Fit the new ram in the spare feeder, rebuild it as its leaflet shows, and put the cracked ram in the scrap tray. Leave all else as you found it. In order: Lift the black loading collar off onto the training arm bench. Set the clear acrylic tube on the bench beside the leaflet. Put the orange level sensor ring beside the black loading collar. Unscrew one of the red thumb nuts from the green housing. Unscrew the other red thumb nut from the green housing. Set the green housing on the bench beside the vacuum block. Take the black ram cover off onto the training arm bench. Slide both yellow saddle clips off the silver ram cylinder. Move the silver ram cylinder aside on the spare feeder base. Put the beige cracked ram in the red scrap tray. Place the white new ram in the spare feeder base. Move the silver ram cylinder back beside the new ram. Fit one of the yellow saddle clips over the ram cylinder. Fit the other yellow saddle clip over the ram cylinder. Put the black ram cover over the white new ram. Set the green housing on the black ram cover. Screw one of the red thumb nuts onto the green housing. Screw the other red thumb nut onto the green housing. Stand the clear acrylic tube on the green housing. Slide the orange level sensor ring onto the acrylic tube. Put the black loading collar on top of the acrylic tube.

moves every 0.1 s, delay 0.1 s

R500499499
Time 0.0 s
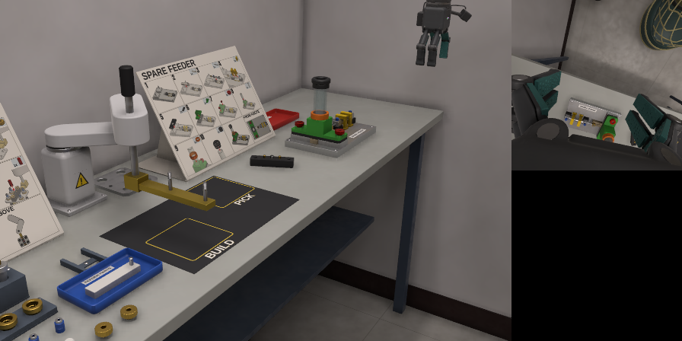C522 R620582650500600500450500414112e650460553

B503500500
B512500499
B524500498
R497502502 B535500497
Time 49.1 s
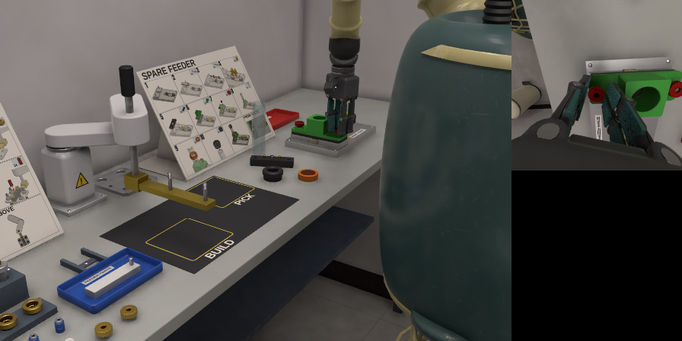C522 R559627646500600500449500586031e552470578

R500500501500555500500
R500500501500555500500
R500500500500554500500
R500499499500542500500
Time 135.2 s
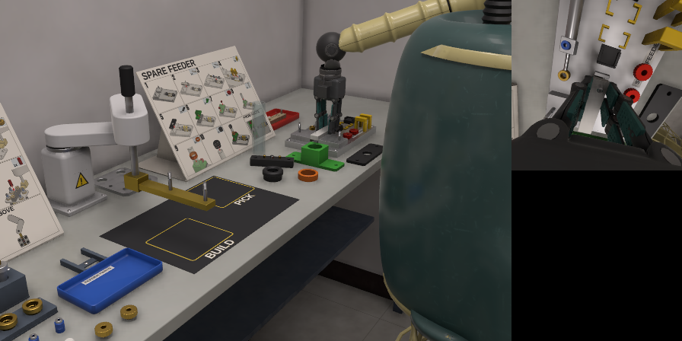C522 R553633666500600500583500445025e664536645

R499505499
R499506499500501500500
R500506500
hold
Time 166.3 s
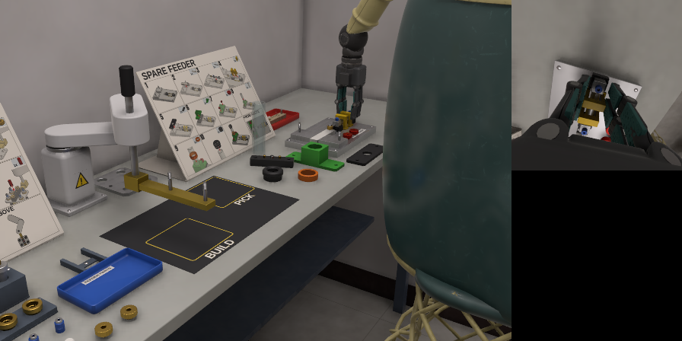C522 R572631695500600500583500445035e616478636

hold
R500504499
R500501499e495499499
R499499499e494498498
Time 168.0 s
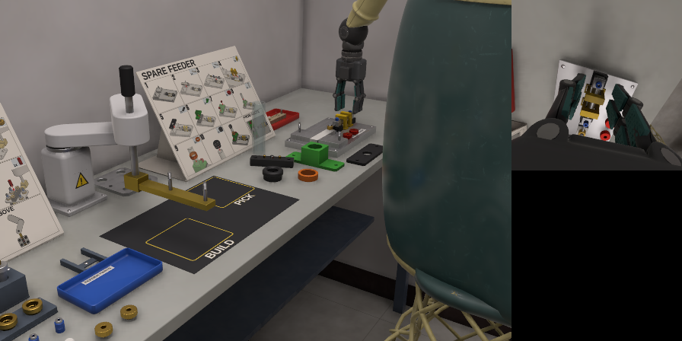C522 R572625694500600500583500445048e616473633

R504501449
R505514445
R506517446
R506516446
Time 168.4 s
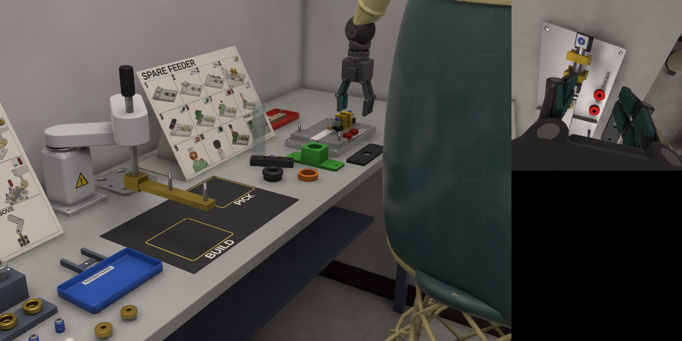C522 R574624673500600501583500445070e614463625

R505514446
R504514446
R504514448
R504515459
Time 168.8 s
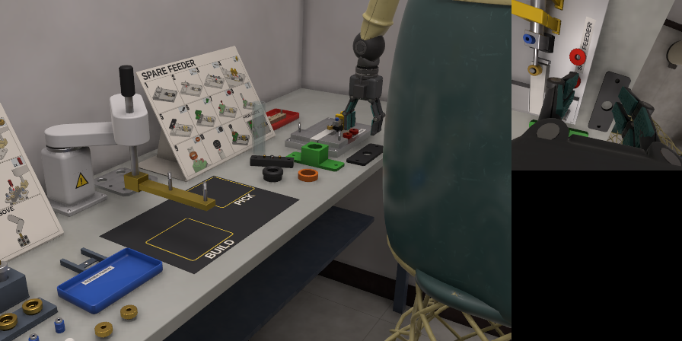C522 R577631650500600501583500445070e603460620

R503517475
R501514488
hold
R500500499
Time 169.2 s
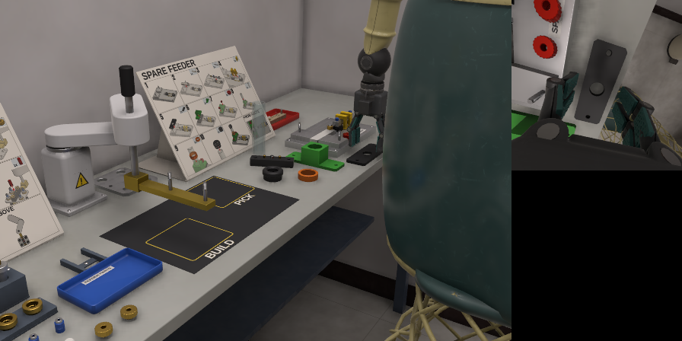C522 R578637638500600500583500445070e593462620

hold
hold
R500505500
R501511500
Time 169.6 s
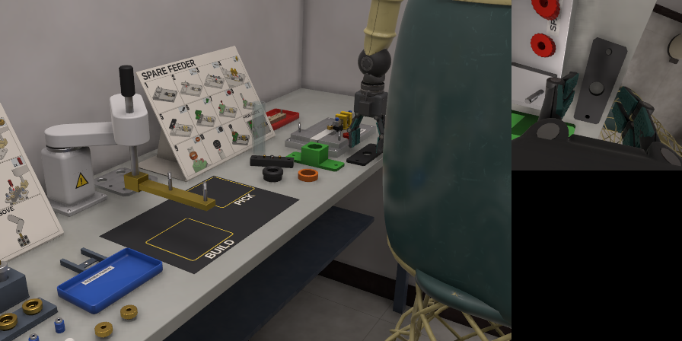C522 R578637638500600500583500445070e594462620

R501512500
R500509500
R499505500
hold
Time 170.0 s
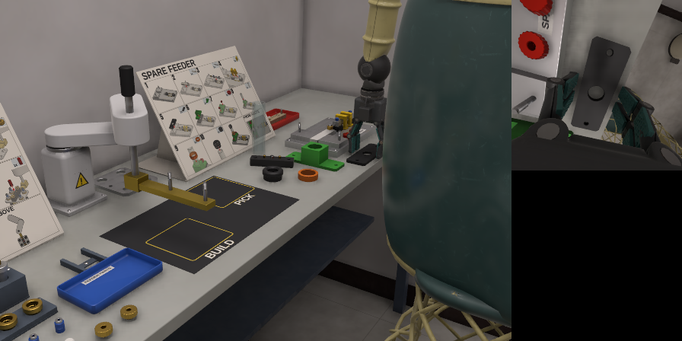C522 R579642638500600500583500445070e591465623

hold
hold
R500500499500501500474
hold
hold
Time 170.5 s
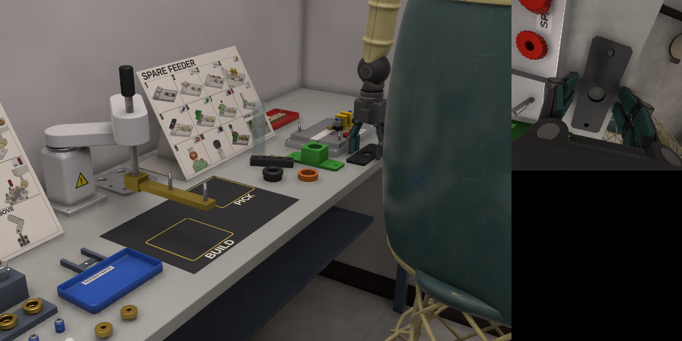C522 R578642638500600500583500444067e590466623

hold
R500494500
R500485500500499500500
R497474501500495500500
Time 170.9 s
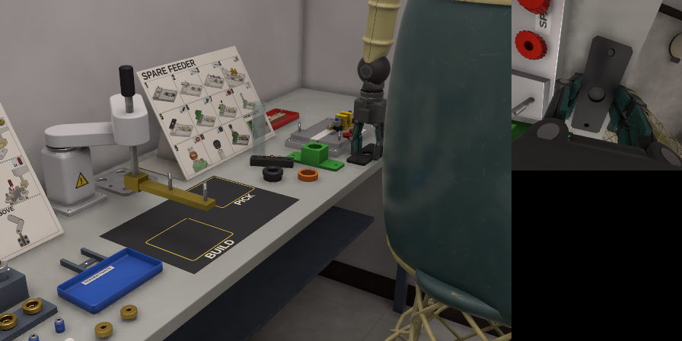C522 R578642638500600500583500444055e591465622

R493464503500489500500
R484461508500478500500
R473467513500464499500e528486490
R466477517500455499500e526499503
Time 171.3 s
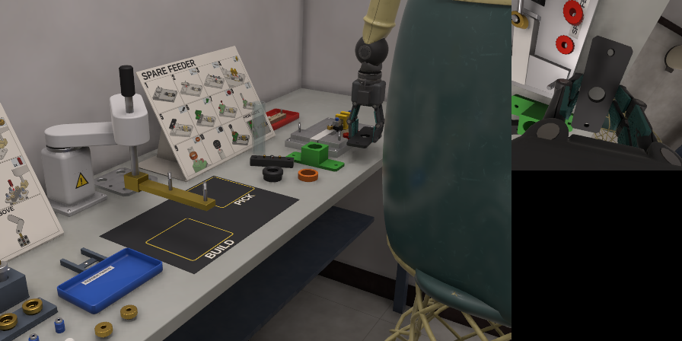C522 R575628640500600500592500460055e602456615

R463486519500451500500e529511515
R463490520500451501500
R464491520500451501500
R465495519500452501500
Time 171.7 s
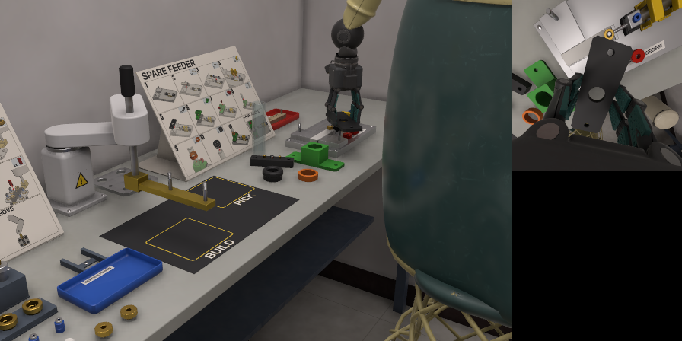C522 R560620648501600500595499530055e614459620

R467503518500456501500
R475511513500468501500
R488516505500484501500
R496513499501495501500
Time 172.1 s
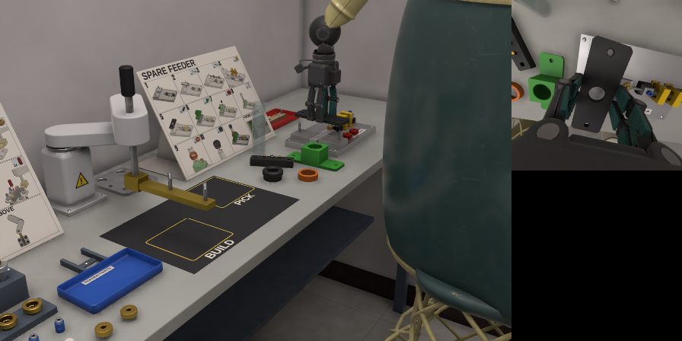C522 R546621655500600500559500581055e620472632

R500505498
R500500498500500500500
hold
hold
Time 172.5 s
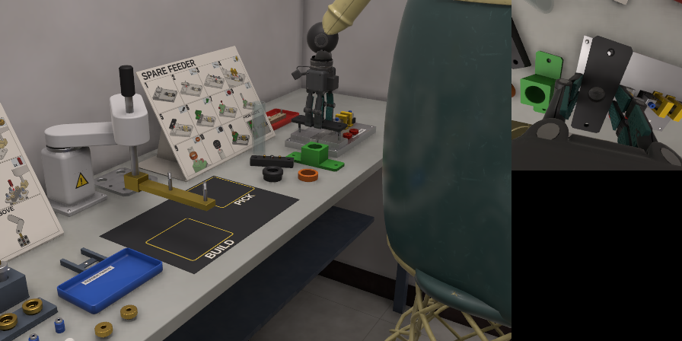C522 R545625655500600500555500583055e619474634

R501502500
R501503499
R501505499
R501505499
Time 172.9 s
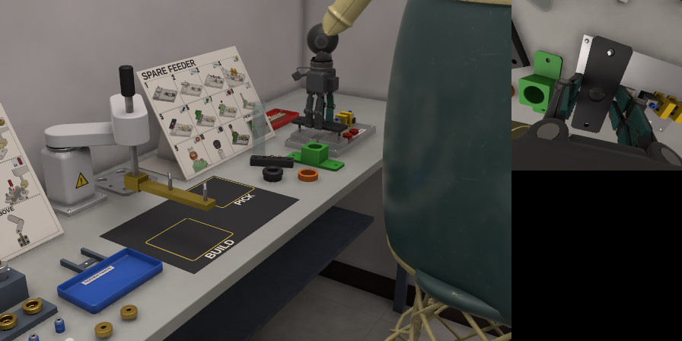C522 R545626655500600500555500583055e618475634

R500503500
R500501500
hold
hold
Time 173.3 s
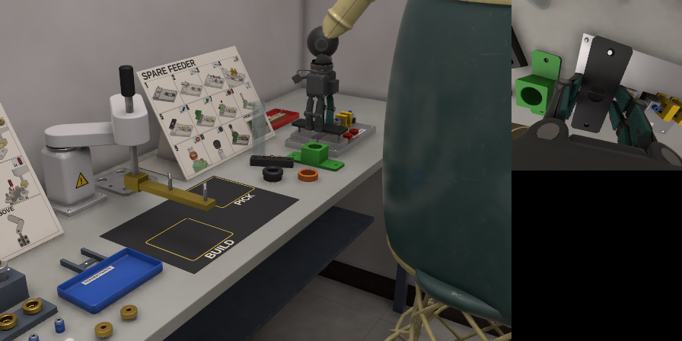C522 R546628655500600500555500583055e617476635

R500508499
R500515499
R500516499
R500512499
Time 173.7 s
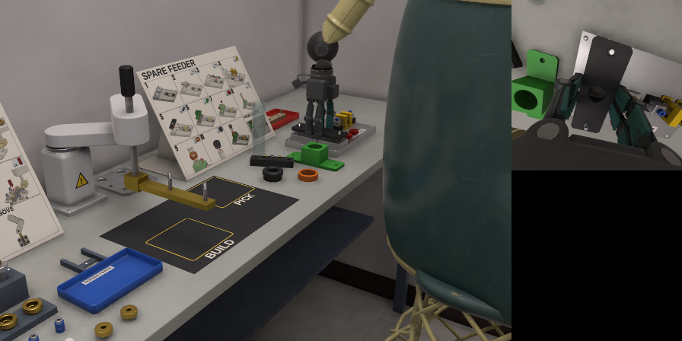C522 R546632655500600500555500583055e615477636

R500506499
hold
hold
R500502500500501500515
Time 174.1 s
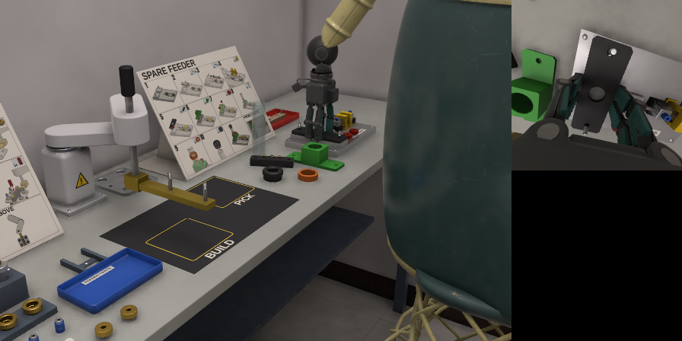C522 R546634655500600500555500583055e613479637

R500502500500501500514
hold
hold
R500494498
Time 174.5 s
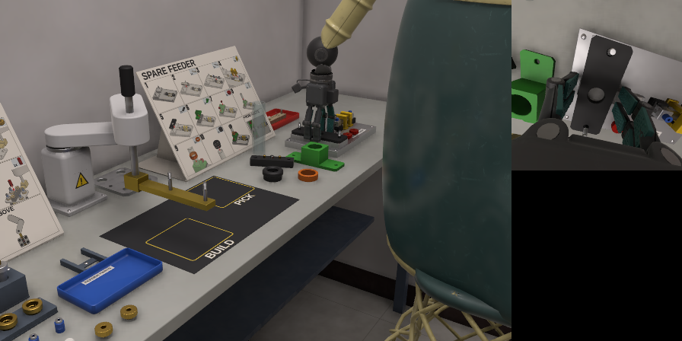C522 R546635655500600500556500583070e613479637

R499486498
R498480491
R496478478
R493483466501499500505
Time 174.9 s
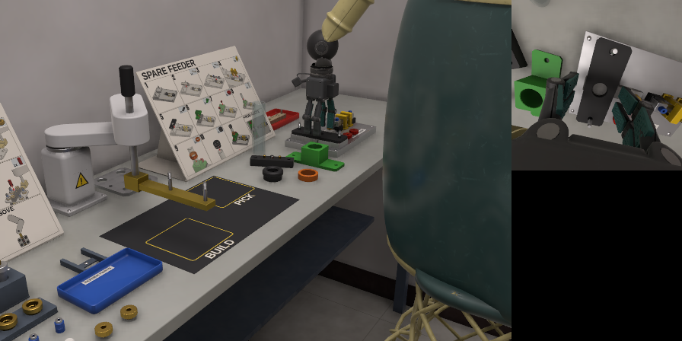C522 R545628653500600500556500583070e615476635

R491493458
R490502455
R490505457499500500497
R492505464
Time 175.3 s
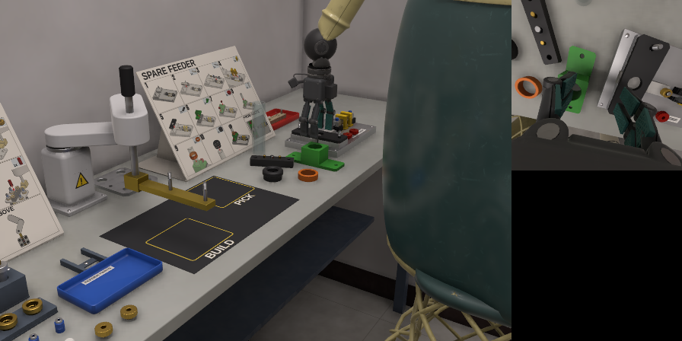C522 R542626635500600501555499583075e606467627

R495503473
R497501483
hold
hold
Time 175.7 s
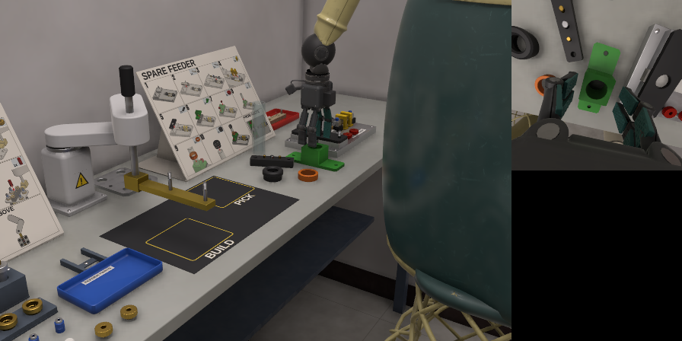C522 R540627625500600501555500583072e596463622

hold
hold
R499509499
R500519498
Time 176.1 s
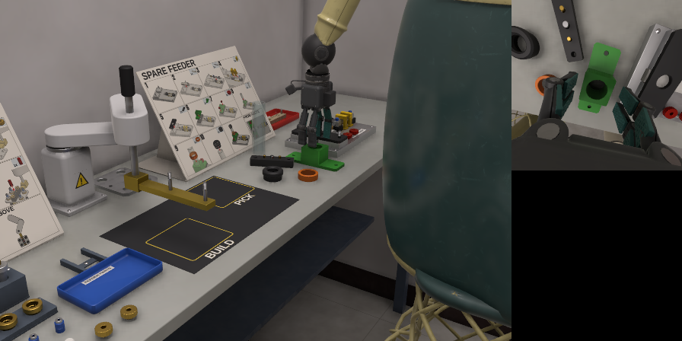C522 R540628625499600500555500583072e596463622

R501523499
R501520500
R501512499
hold
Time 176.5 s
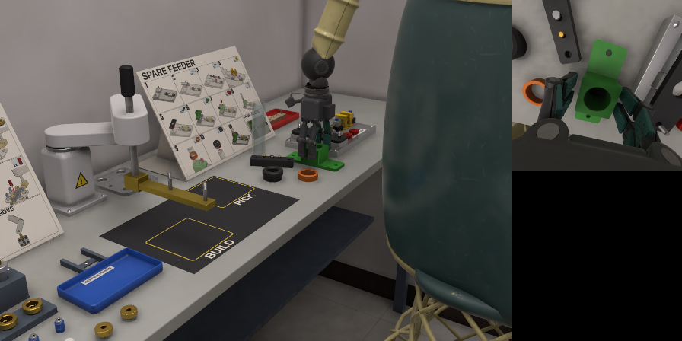C522 R540637625500600500555500583072e587468623

hold
hold
R500500500500500500472
hold
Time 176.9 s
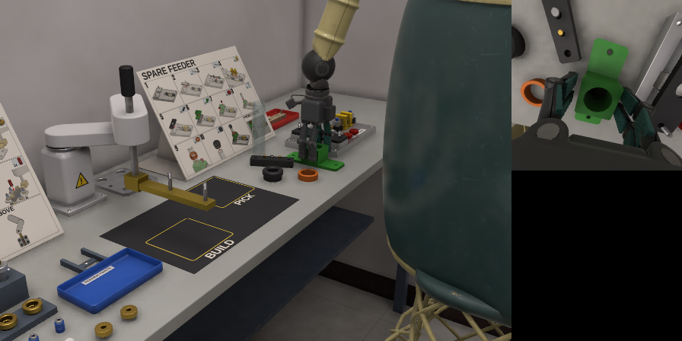C522 R540637624500600500555500583072e585468623

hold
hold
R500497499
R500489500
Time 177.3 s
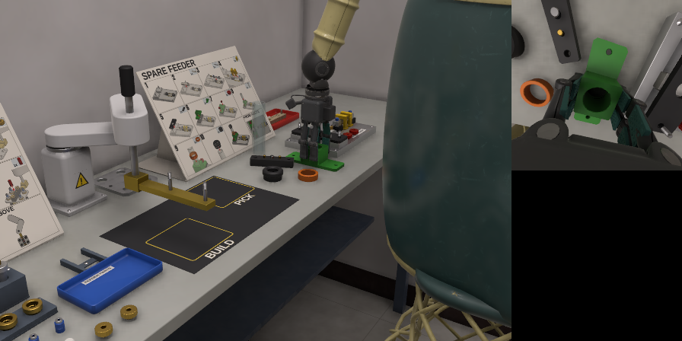C522 R540637624500600500555500583056e585468623

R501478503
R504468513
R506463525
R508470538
